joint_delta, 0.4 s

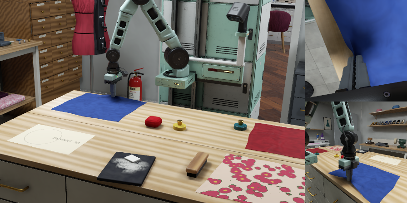R joints 58 26 -2 136 3 17 27, 391 -416 29, 0 0 -100, 100 0 0, 2. Torso joints 698. Camera 2324 608 724, -88 -36 -32, -39 92 3

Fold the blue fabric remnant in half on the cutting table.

R486462501485488552527498
